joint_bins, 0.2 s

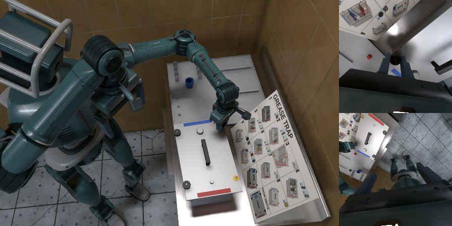R joints 133 3 -79 67 -52 115 -103, 351 28 562, 0 0 -100, 0 -100 0, 110. L joints 68 64 -69 95 81 -92 19, 464 368 164, -1 0 -100, -17 -99 1, 27. Torso joints 493. Base. Camera 706 -197 1144, -38 42 -83, 80 59 -7

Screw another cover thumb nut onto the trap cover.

128 128 128 128 128 128 128 255 136 129 117 128 132 132 46 55 128 128 128 128
